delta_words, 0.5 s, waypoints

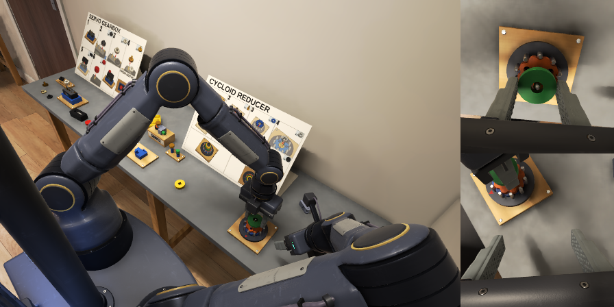R 222 706 408, -20 88 43, 91 1 42, 79. L 133 741 494, 0 100 0, 79 0 -61, 45. Base. Camera 809, 5 70 72, 100 -8 0

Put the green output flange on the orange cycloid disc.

R right 0 tipaway 0 L down 4 close 10 B500500500
